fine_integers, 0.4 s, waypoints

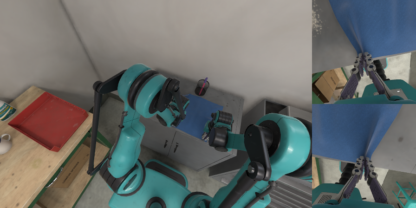R 410 -127 20, 0 0 -100, -3 -100 0, 3. L 415 75 20, 0 0 -100, -3 -100 0, 3. Camera 37 30 816, 49 23 -84, 43 -90 0
41048,-12669,2001,-31382,450,18,264,41471,7473,1982,-31404,446,-13,308

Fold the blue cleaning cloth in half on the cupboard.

40940,-12724,6181,-31384,455,10,398,41305,7394,6179,-31398,444,3,587
